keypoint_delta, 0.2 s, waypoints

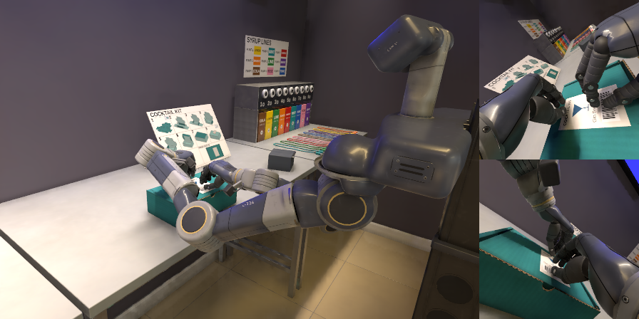R -97 390 924, -54 71 45, -54 -71 46, 4, tips 16 38 124, 21 57 125, 4 57 125, -12 58 121, -27 60 109. L -159 389 988, 15 88 44, -30 47 -83, 3, tips 15 -38 124, 21 -57 125, 4 -57 126, -12 -57 121, -27 -59 109. Base. Camera 1368, 1 31 95, 100 -4 0

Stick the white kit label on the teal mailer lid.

R505505510508510494494493505t495487502i500501500m500500500r500501500l500500500 L500506501497507486505495509t503514503i500501500m500501499r500500500l500499500 B500500500
